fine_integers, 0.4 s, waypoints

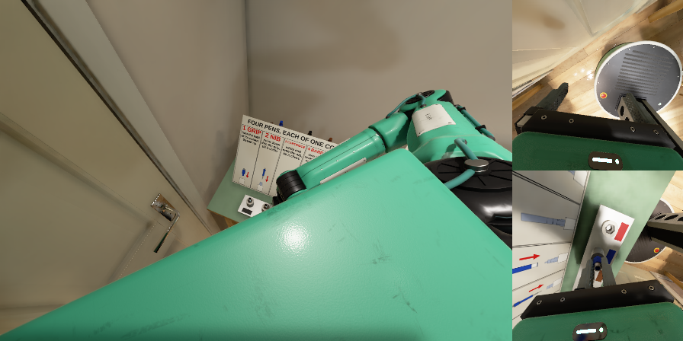R 297 -230 882, 0 0 -100, -95 31 0, 15. L 130 289 646, 0 0 -100, 0 -100 0, 110. Base. Head -26 60. Camera 112 -29 1623, 45 -22 -87, -43 -90 0
29667,-22982,88163,18416,-25445,8,1534,13010,28926,64625,31414,-7,35,11000,0,0,0,-4499,10500

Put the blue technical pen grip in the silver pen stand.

29659,-22975,87567,18423,-25450,6,34,13001,28923,64624,31411,-7,26,11000,-15,4,1,-4497,10500
